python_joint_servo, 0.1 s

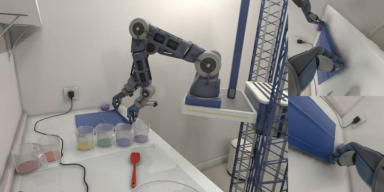R joints -25 71 -29 97 141 40 -132, 782 -56 31, 8 4 -100, 93 35 9, 0, tips 13 37 104, 19 38 104, 4 45 107, -8 36 47. L joints 6 59 4 135 -4 -47 -38, 583 140 32, 4 30 -95, -86 50 12, 0, tips 12 -29 105, 21 -38 104, 7 -43 107, -9 -36 47. Torso joints 752. Camera 189 1112 494, 31 -91 -28, -95 -32 2
right.servo_j([-0.434, 1.246, -0.514, 1.702, 2.460, 0.707, -2.311])
right.gripper.move(0.000)
right.move_thumb(0.013, 0.037, 0.104)
right.move_index(0.019, 0.038, 0.104)
right.move_middle(0.004, 0.045, 0.107)
right.move_ring(-0.008, 0.036, 0.047)
left.servo_j([0.106, 1.026, 0.065, 2.351, -0.076, -0.813, -0.664])
left.gripper.move(0.000)
left.move_thumb(0.012, -0.029, 0.105)
left.move_index(0.021, -0.038, 0.104)
left.move_middle(0.007, -0.043, 0.107)
left.move_ring(-0.009, -0.036, 0.047)
torso.move(0.752)

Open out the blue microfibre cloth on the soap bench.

right.servo_j([-0.427, 1.254, -0.517, 1.709, 2.455, 0.705, -2.308])
right.move_thumb(0.015, 0.058, 0.094)
right.move_index(0.017, 0.031, 0.101)
right.move_middle(0.004, 0.031, 0.099)
left.servo_j([0.088, 1.044, 0.068, 2.360, -0.052, -0.828, -0.663])
left.move_thumb(0.016, -0.055, 0.095)
left.move_index(0.016, -0.029, 0.100)
left.move_middle(0.003, -0.029, 0.099)
